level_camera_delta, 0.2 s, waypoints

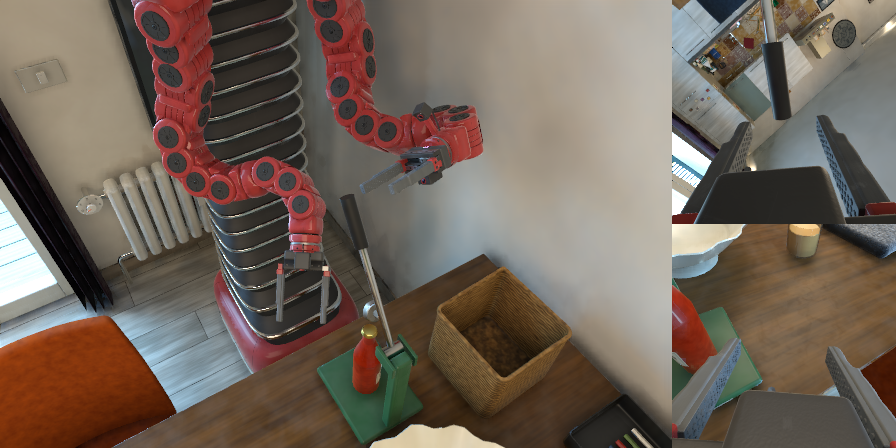R -83 979 599, -5 58 -82, -100 1 7, 80. L 69 641 644, -72 -11 -69, 62 -55 -56, 60. Camera 1927, -1 75 66, 100 1 0

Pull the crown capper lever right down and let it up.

R429501499499501501500 L495500502502501505500
